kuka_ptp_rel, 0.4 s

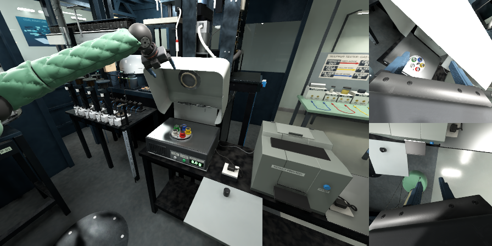R joints 105 92 -78 129 -72 111 -135, 462 -515 1174, 0 1 -100, -8 -100 -1, 41. L joints 102 42 -77 98 74 -71 66, 904 136 1311, 69 -27 -67, -3 -94 35, 100. Torso joints 629. Base. Head 2 28. Camera 146 2 1419, 88 3 -47, 4 -100 0

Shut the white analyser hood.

R: PTP_REL {A1 0.06, A2 -0.01, A3 0.06, A4 0.10, A5 0.07, A6 0.05, A7 0.12}
L: PTP_REL {A1 -0.87, A2 -2.43, A3 0.56, A4 -4.04, A5 -0.56, A6 1.26, A7 -1.81}
SET_base({forward 0.0, left 0.0, turn_left 0.02})
